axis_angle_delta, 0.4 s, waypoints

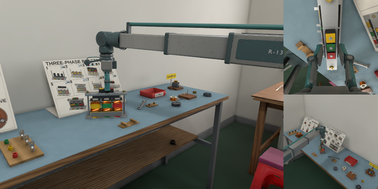R 890 207 150, 0 0 -100, 83 -56 0, 36. Base. Camera 43 772 384, 70 -66 -26, -68 -73 1

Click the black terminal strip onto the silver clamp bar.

position: -0.7 -0.7 4.0; rotation: -0.80 -0.56 0.24 0.6; gripper: 4.8
base: -0.1 0.0 0.0
